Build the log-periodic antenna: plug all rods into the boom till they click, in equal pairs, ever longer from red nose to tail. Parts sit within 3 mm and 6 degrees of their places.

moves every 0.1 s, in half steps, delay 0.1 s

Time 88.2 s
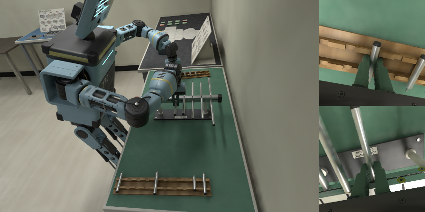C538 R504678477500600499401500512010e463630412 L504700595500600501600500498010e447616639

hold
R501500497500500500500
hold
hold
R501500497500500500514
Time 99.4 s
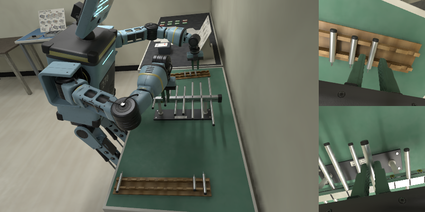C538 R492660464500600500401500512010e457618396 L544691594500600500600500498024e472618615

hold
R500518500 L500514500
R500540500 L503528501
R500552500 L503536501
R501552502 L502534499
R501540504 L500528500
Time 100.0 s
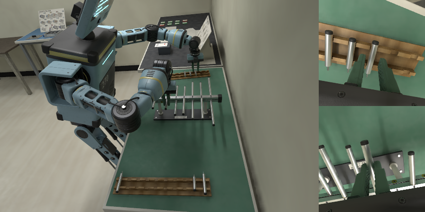C538 R492668464500600500401499512010e456622396 L545696594499600500600501498024e473620614

R500524507 L500518500501500497476
R500512507 L500508500
R500506507 L498504501500500500500
R502502511
R502500513
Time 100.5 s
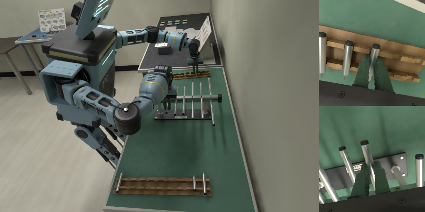C538 R492674466500600500401500512010e457625397 L545700594501600500600499498010e473622614

R501498516
R501498516
R503500515
R503500515
hold
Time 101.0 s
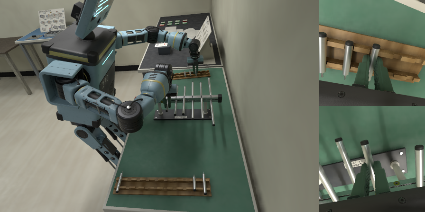C538 R492674470500600500401500512010e459626401 L545700594500600500600500498010e473622613

hold
hold
R500498500
R501498497
R499498496
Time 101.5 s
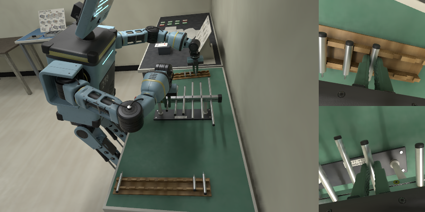C538 R492674470500600500401500512010e459626401 L544700594500600500600500498010e473622613

hold
hold
R501498497500500500514
hold
hold
hold
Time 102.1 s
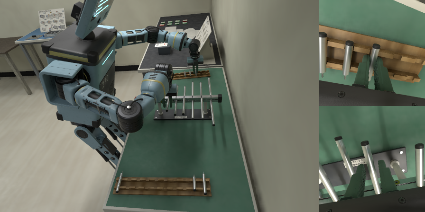C538 R492674470500600501401500512024e459626401 L544700594500600500600500498010e473622613

R500492500 L500490500
R500478500 L500468500e499478506
R502462489 L487448480500506500500e494466516
R508454468 L459444443501518502500e488466525
R513464445499500498500 L441452419501536504500e489474522
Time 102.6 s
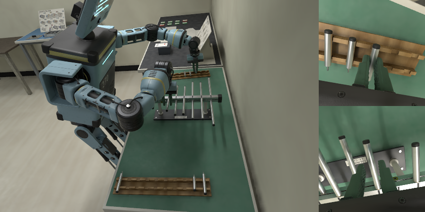C538 R493669469500600501401500512024e459623400 L543694593500600500600500496010e472618615

R519484429 L438458412502556506500e494478509
R522498422499498496500 L438464412502570506500e503482498
R524508421 L440470415502576506500e508484490
R522512422499500496500 L442474418504576507500e513486484
R522512422499500496500 L444474417505576504500e518484476
